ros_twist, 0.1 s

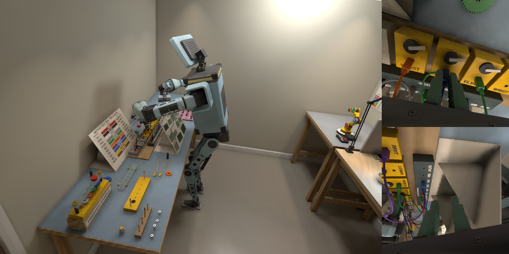R 360 -89 178, -33 61 -73, -89 -45 3, 21. L 449 121 71, -30 -4 -95, 13 -99 0, 11. Base. Camera -166 1584 995, 14 -86 -49, -98 -21 8

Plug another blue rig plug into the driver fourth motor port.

right_twist: {linear: {x: 0.000, y: 0.000, z: 0.000}, angular: {x: 0.00, y: 0.00, z: 0.00}}
right_gripper: {position: 0.021}
left_twist: {linear: {x: 0.000, y: 0.000, z: -0.015}, angular: {x: 0.00, y: 0.00, z: 0.00}}
left_gripper: {position: 0.000}
cmd_vel: {linear: {x: 0.000, y: 0.000}, angular: {z: 0.00}}
